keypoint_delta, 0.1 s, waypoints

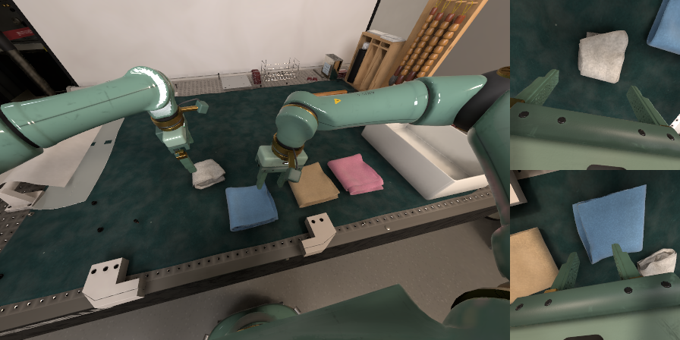R 43 388 280, -21 98 -5, -95 -21 -25, 53. L -197 366 375, 7 99 12, 28 9 -96, 110. Base. Camera 1289, 0 76 65, 100 0 0

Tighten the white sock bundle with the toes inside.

R499500500506501501497500499 L500500499502500503499499501 B500501500
